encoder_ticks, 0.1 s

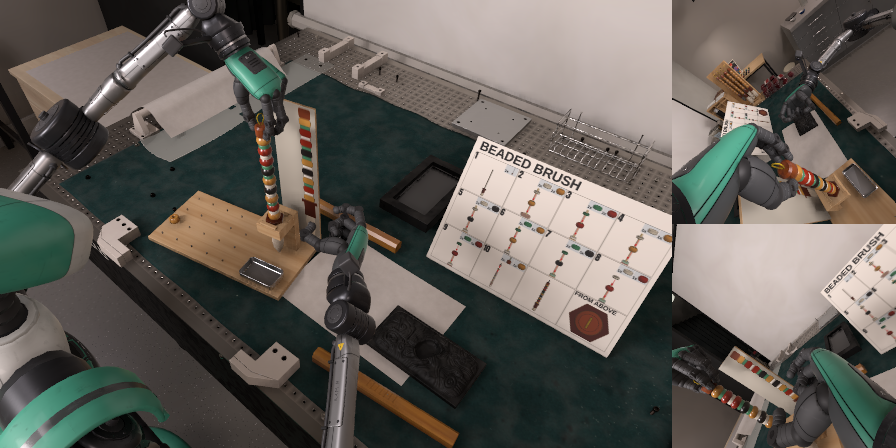R joints 60 76 -41 117 -47 13 -138, 568 -154 1075, 13 99 0, 99 -13 0, 28, tips 16 17 107, 16 77 108, 6 44 74, -10 40 66, -22 39 60. L joints 128 7 -68 34 114 -98 -43, 591 9 1175, 0 -1 -100, -10 99 -1, 23, tips 15 -27 124, 24 -65 126, 6 -64 125, -10 -42 56, -22 -42 51. Torso joints 154. Base. Camera 116 -598 1706, 52 47 -72, 66 -75 -1
2725,2914,1577,3376,1508,2196,474,28,16,17,107,16,77,108,6,44,74,-10,40,66,-22,39,60,3508,2126,1270,2438,3342,932,1562,23,15,-27,124,24,-65,126,6,-64,125,-10,-42,56,-22,-42,51,154,0,0,2048

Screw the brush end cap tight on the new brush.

2726,2914,1577,3376,1508,2196,475,28,16,17,107,17,77,108,7,44,74,-10,40,66,-21,39,60,3508,2126,1270,2438,3342,932,1562,35,15,-19,124,24,-74,126,6,-73,125,-10,-40,58,-21,-40,53,154,0,0,2048
